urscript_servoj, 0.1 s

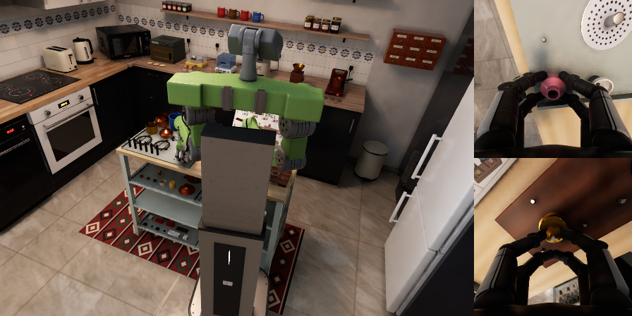R joints -29 -1 48 50 139 120 -55, 467 24 64, 1 -1 -100, -73 -68 0, 16, tips 18 -15 146, 18 17 146, -18 5 142, -18 -5 142. L joints 29 -6 44 57 140 117 -89, 438 407 29, 0 0 -100, 94 -35 0, 16, tips 19 16 146, 18 -17 146, -18 -17 146, -18 17 146. Torso joints 818. Base. Camera -989 -100 1109, 81 10 -58, 17 -98 6
servoj([-0.5012, -0.0224, 0.8377, 0.8808, 2.4274, 2.0929, -0.9640]) # right
rq_move(223) # right
set_thumb([0.018, -0.015, 0.146]) # right
set_index([0.018, 0.017, 0.146]) # right
set_middle([-0.018, 0.005, 0.142]) # right
set_ring([-0.018, -0.005, 0.142]) # right
servoj([0.5032, -0.1093, 0.7710, 0.9974, 2.4459, 2.0441, -1.5488]) # left
rq_move(222) # left
set_thumb([0.019, 0.016, 0.146]) # left
set_index([0.018, -0.017, 0.146]) # left
set_middle([-0.018, -0.017, 0.146]) # left
set_ring([-0.018, 0.017, 0.146]) # left
set_torso([0.818])
set_base([0.000, 0.000, 0.0000])

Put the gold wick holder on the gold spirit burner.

servoj([-0.4984, 0.0472, 0.7361, 0.9087, 2.4321, 2.0945, -0.4520]) # right
rq_move(253) # right
set_thumb([0.018, 0.014, 0.130]) # right
set_index([0.018, -0.025, 0.120]) # right
set_middle([-0.018, -0.022, 0.123]) # right
set_ring([-0.018, 0.023, 0.123]) # right
servoj([0.5026, -0.1066, 0.7710, 0.9951, 2.4447, 2.0459, -1.5490]) # left
rq_move(252) # left
set_thumb([0.018, 0.008, 0.143]) # left
set_index([0.020, -0.003, 0.140]) # left
set_middle([-0.016, -0.005, 0.141]) # left
set_ring([-0.016, 0.003, 0.140]) # left
set_base([0.000, 0.000, 0.0003])
